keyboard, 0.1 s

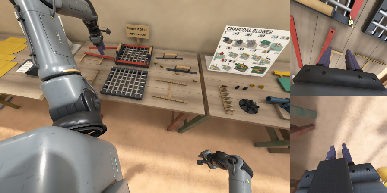R 414 835 -39, 0 100 0, 37 0 -93, 24. L -332 478 688, 1 100 0, 1 0 -100, 44. Base. Head 68 60. Camera 1410, 0 87 50, 100 0 0

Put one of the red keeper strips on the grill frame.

L> a8 f2 w12 e4
